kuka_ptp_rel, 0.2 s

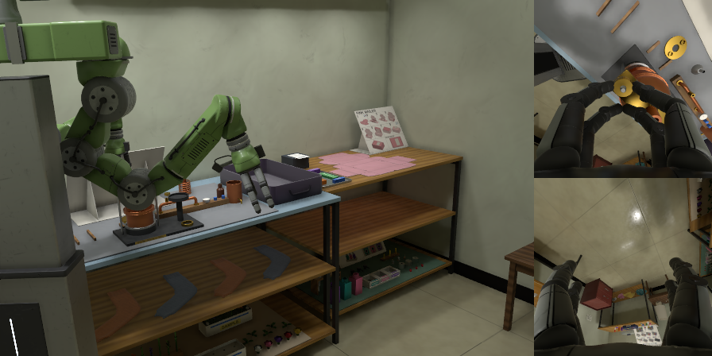R joints 87 -33 76 93 113 157 21, 105 -570 1068, 3 -34 -94, 100 8 0, 126, tips 18 -74 147, 18 74 147, -18 74 147, -18 -74 147. L joints -27 19 69 18 131 134 -32, 550 -47 1019, 0 0 -100, 99 -16 0, 21, tips 18 18 147, 18 -19 147, -18 -7 143, -18 7 143. Torso joints 765. Base. Camera -1118 -595 1454, 96 1 -26, 0 -100 -4

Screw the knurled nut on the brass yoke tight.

R: PTP_REL {A1 -0.07, A2 -0.09, A3 0.43, A4 -0.29, A5 -0.21, A6 0.19, A7 -0.13}
L: PTP_REL {A1 -0.02, A2 -2.06, A3 3.04, A4 -1.14, A5 0.14, A6 -0.10, A7 -24.19}
L: GRIP(5.6)
L: SET_thumb({thumb_x 0.0, thumb_y 0.2, thumb_z 1.0})
L: SET_index({index_x 0.0, index_y -1.1, index_z 0.0})
SET_torso({t1 -1.3})
